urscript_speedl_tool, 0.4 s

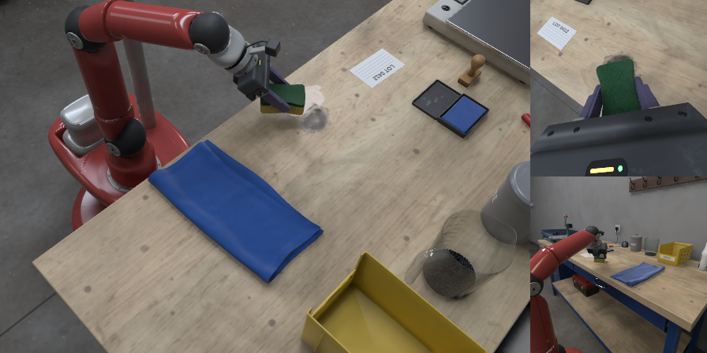R 86 813 755, 70 72 -2, -3 0 -100, 53. Camera 1778, 5 83 56, 100 -6 0

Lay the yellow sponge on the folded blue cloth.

speedl(in_tool([-0.061, 0.203, -0.062, -0.19, 0.00, 0.20]), a=5)
rq_move(134)
